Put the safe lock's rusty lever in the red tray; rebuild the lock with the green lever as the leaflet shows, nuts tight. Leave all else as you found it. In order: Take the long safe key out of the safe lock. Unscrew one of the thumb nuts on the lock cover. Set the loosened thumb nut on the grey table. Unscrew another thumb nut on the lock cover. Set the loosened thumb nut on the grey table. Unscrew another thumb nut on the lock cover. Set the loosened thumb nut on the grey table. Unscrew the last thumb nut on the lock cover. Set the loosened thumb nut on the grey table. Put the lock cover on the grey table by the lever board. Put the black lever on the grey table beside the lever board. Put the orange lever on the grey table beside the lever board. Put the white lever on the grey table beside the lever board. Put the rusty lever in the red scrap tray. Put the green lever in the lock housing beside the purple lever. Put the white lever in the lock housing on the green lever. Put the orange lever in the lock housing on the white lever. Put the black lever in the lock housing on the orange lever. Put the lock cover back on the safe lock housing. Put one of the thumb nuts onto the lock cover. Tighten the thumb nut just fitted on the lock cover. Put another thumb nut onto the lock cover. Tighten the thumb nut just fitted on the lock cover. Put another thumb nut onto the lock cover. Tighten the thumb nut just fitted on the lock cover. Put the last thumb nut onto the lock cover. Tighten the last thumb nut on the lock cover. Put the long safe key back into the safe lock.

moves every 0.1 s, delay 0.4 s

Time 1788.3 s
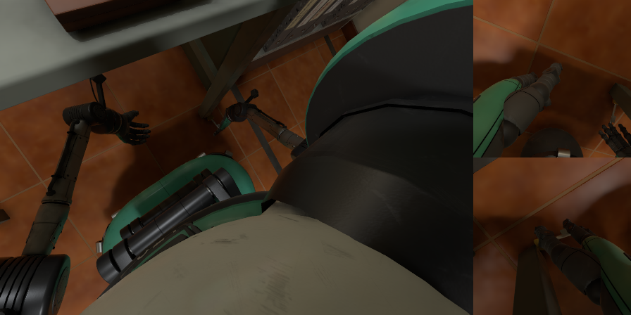C570 R544706314434562543544578455048t569587587i534645595m505657598r477647595l451623583e579587258 L490674285591542505542409503000t565404579i523420605m505416611r487421606l468431591e454591207 E460562

R497499502m503494508
hold
hold
hold
R497498503
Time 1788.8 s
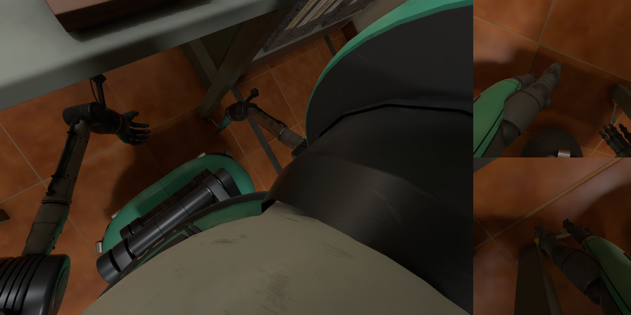C570 R544706314434561543543578455048t569587587i534645595m505657598r477647595l451623583e580587258 L490674285591542505542409503000t565404579i523420605m505416611r487421606l468431591e454591207 E460562

R497497504
R497496505m503494507
R496495505502500502500
R496494505m504494506
R496494506502500503500m504495505
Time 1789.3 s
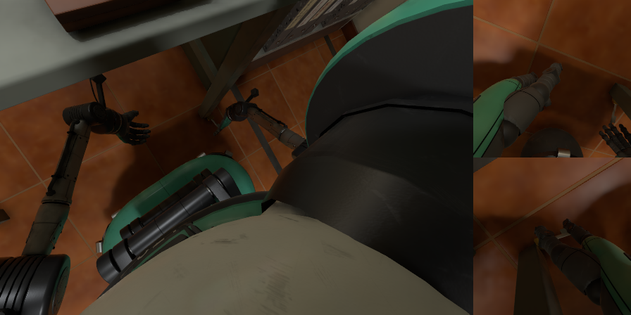C570 R544705314434561543544578455048t569587587i534645595m505657598r477647595l451623583e580587258 L490674285591542505542409503000t565404579i523420605m505416611r487421606l468431591e454591207 E460562

R495495506m504496503
R495495507502500503500m504497501
R495494507m504499500
R495494507m504498500
R496494506501499502500
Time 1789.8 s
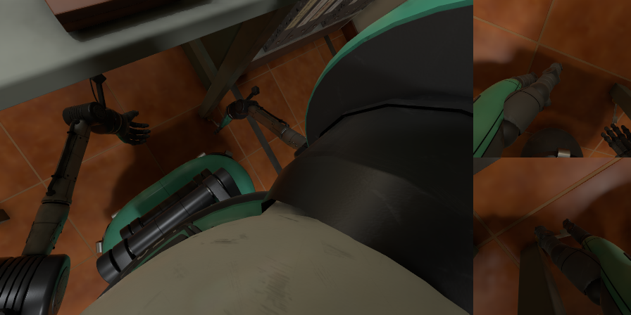C570 R544703315433561542543578454047t569587587i534645595m505655601r477647595l451623583e581586258 L490674285591542505542409503000t565404579i523420605m505416611r487421606l468431591e454591207 E460562

R497494506m503497504
R497495505501500502500m502496506
R497496504m501496506
R498496504501500502500m501497505
R498497505m501497504
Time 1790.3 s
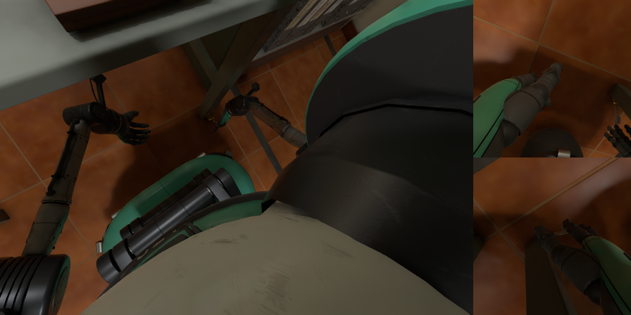C570 R542700318432561542542578454048t569587587i534645595m508657596r477647595l451623583e582586259 L490674285591542505542409503000t565404579i523420605m505416611r487421606l468431591e454591207 E460562

R497498504m501497504
R497498503
R497499503m501496505
hold
hold
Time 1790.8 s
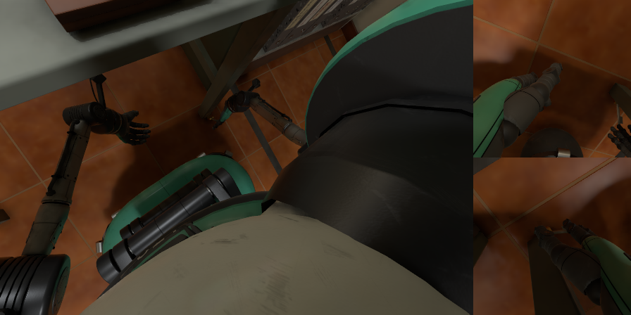C570 R541699320432560541541578453049t569587587i534645595m506658597r477647595l451623583e583586259 L490674285591542505542409503000t565404579i523420605m505416611r487421606l468431591e454591207 E460562

hold
hold
R498499502m503496505
R498498502501500502500
R497498503
R497497504502500502500m502496505
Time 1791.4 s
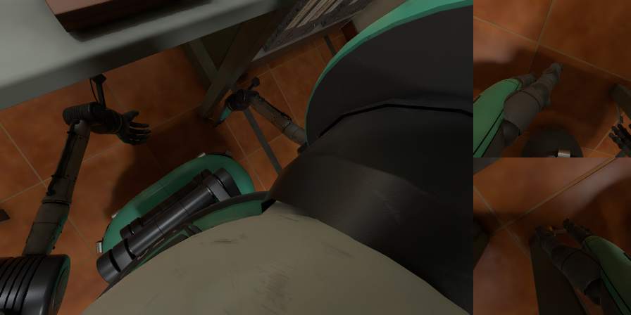C570 R541698321432560541541578453049t569587587i534645595m505657597r477647595l451623583e582586260 L490674285591542505542409503000t565404579i523420605m505416611r487421606l468431591e454591207 E460562

R497497504502500502500
R498497504502500503500
R498497505502500503500
R498497505502500503500
R497497505503500503500m502497504
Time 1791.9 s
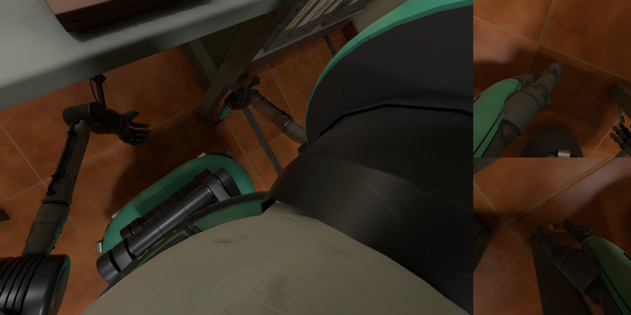C570 R540697322431560541540579453048t569587587i534645595m506657598r477647595l451623583e583586260 L490674285591542505542409503000t565404579i523420605m505416611r487421606l468431591e454591207 E460562

R497497504
R497498503502501503500
R498498503m502498503
R498499503502500502500
R498499503502500502500
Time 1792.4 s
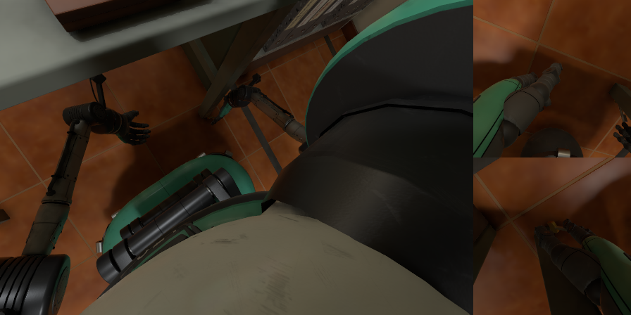C570 R540695324430557542538580454048t569587587i534645595m506656598r477647595l451623583e583585260 L490674285591542505542409503000t565404579i523420605m505416611r487421606l468431591e454591207 E460562

R498499502502500502500e502499501
Rm501498502
hold
R499501499m501500500
hold
